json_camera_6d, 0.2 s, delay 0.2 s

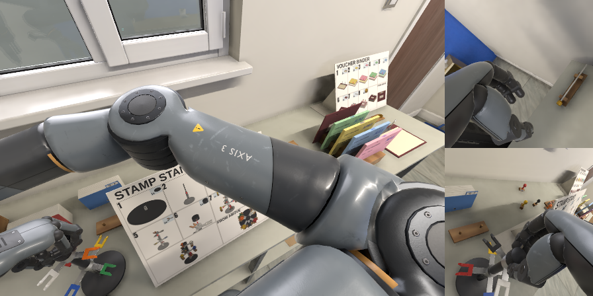R -331 209 374, 0 70 72, 56 -60 58, 21, tips 16 28 123, 25 66 124, 6 65 124, -14 43 57. L -549 262 246, 0 70 72, -8 -71 70, 42, tips 16 -18 123, 26 -76 124, 6 -76 124, -13 -40 67. Base. Camera 620, 0 -70 -72
{"right": {"position": [-0.331, 0.209, 0.374], "rotation": [-0.830, -0.399, 0.389, 0.557, -0.596, 0.578], "gripper": 0.021, "thumb": [0.016, 0.028, 0.123], "index": [0.025, 0.066, 0.124], "middle": [0.006, 0.065, 0.124], "ring": [-0.014, 0.043, 0.057]}, "left": {"position": [-0.549, 0.262, 0.246], "rotation": [-0.997, 0.057, -0.055, -0.079, -0.713, 0.696], "gripper": 0.042, "thumb": [0.016, -0.018, 0.123], "index": [0.026, -0.076, 0.124], "middle": [0.006, -0.076, 0.124], "ring": [-0.013, -0.040, 0.067]}, "base": [0.000, 0.000, 0.000]}

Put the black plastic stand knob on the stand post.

{"right": {"position": [-0.331, 0.209, 0.374], "rotation": [-0.817, -0.413, 0.402, 0.576, -0.586, 0.569], "gripper": 0.028, "thumb": [0.016, 0.024, 0.123], "index": [0.025, 0.070, 0.124], "middle": [0.006, 0.069, 0.124], "ring": [-0.013, 0.043, 0.057]}, "left": {"position": [-0.549, 0.261, 0.245], "rotation": [-0.997, 0.057, -0.055, -0.080, -0.714, 0.696], "gripper": 0.042, "thumb": [0.016, -0.018, 0.123], "index": [0.026, -0.077, 0.124], "middle": [0.006, -0.076, 0.124], "ring": [-0.013, -0.040, 0.067]}, "base": [0.000, 0.000, 0.000]}
